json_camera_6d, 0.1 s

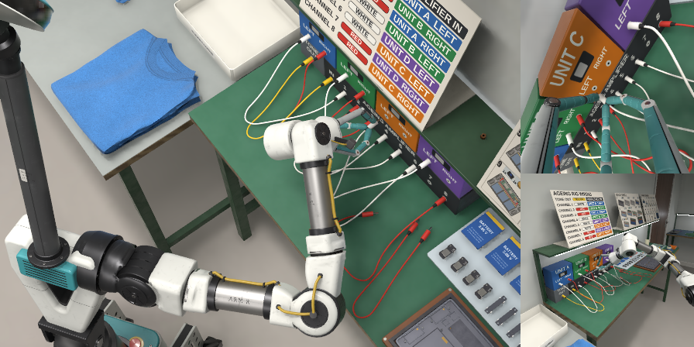R 250 -105 1961, 67 -12 73, -46 70 54, 13, tips 0 -24 200, 7 0 197, -7 1 197. Base. Camera 1829, -9 -46 -89
{"arm": {"position": [0.250, -0.105, 1.961], "rotation": [0.580, 0.699, -0.417, -0.458, 0.704, 0.543], "gripper": 0.013, "thumb": [0.000, -0.024, 0.200], "index": [0.007, 0.000, 0.197], "middle": [-0.007, 0.001, 0.197]}, "base": [0.000, 0.000, 0.000]}

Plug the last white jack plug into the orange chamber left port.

{"arm": {"position": [0.252, -0.106, 1.960], "rotation": [0.574, 0.705, -0.418, -0.465, 0.700, 0.543], "gripper": 0.016, "thumb": [0.000, -0.024, 0.200], "index": [-0.009, -0.002, 0.192], "middle": [0.009, 0.000, 0.192]}, "base": [0.000, 0.000, 0.000]}
